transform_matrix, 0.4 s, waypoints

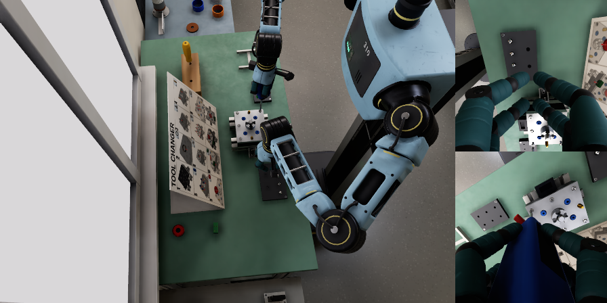R 333 -111 1070, 1 -1 -100, 44 90 0, 18, tips 20 -17 129, 19 18 130, -19 17 130, -19 -17 130. L 341 147 1034, 0 1 -100, 100 -7 0, 3, tips 19 10 131, 19 -10 131, -19 -9 131, -19 10 131. Base. Camera 482 577 2106, -1 -41 -91, -100 8 -2
right matrix: -0.897 0.443 0.012 0.333 0.443 0.897 -0.011 -0.111 -0.015 -0.005 -1.000 1.070; gripper: 0.018; thumb: 0.020 -0.017 0.129; index: 0.019 0.018 0.130; middle: -0.019 0.017 0.130; ring: -0.019 -0.017 0.130
left matrix: 0.067 0.998 0.001 0.341 0.998 -0.067 0.005 0.147 0.005 0.000 -1.000 1.034; gripper: 0.003; thumb: 0.019 0.010 0.131; index: 0.019 -0.010 0.131; middle: -0.019 -0.009 0.131; ring: -0.019 0.010 0.131
base: 0.000 0.000 0.000

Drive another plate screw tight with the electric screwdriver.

right matrix: -0.896 0.443 0.023 0.331 0.443 0.896 -0.014 -0.110 -0.027 -0.002 -1.000 1.073; gripper: 0.004; thumb: 0.018 0.009 0.116; index: 0.019 -0.021 0.105; middle: -0.019 -0.021 0.105; ring: -0.017 0.022 0.104
left matrix: 0.067 0.998 0.001 0.340 0.998 -0.067 0.005 0.147 0.005 0.000 -1.000 1.033; thumb: 0.019 0.010 0.130; index: 0.019 -0.009 0.131
